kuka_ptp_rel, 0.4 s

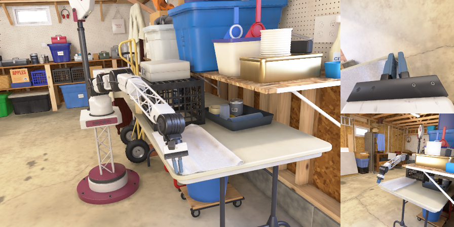R joints 79 78 -5 33 -8 48 -155, 272 -1343 762, -1 -46 -89, -99 16 -7, 8. Camera -3 -2274 1270, 25 93 -27, 96 -28 -6

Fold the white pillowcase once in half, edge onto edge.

PTP_REL {A1 -0.26, A2 0.75, A3 -0.28, A4 -1.18, A5 -0.01, A6 0.69, A7 0.19}
GRIP(0.0)
